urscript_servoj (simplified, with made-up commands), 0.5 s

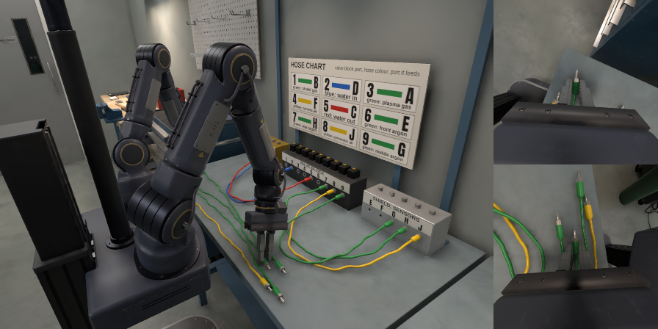R joints -28 42 -26 124 -26 44 126, 294 -226 19, -30 -31 -90, -95 13 27, 12. L joints 2 28 -40 128 -59 22 128, 266 445 15, -11 33 -94, 95 32 0, 13. Torso joints 530. Base. Camera -25 -769 575, 43 81 -41, 87 -49 -7
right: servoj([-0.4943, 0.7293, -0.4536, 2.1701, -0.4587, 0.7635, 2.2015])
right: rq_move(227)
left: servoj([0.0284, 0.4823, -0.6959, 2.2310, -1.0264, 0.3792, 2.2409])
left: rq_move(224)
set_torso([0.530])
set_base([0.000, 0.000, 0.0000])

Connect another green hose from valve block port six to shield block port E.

right: servoj([-0.4946, 0.7295, -0.4540, 2.1705, -0.4596, 0.7616, 2.2020])
right: rq_move(255)
left: servoj([0.0343, 0.4892, -0.6909, 2.2299, -1.0215, 0.3682, 2.2401])
left: rq_move(190)
set_base([0.000, 0.000, 0.0001])
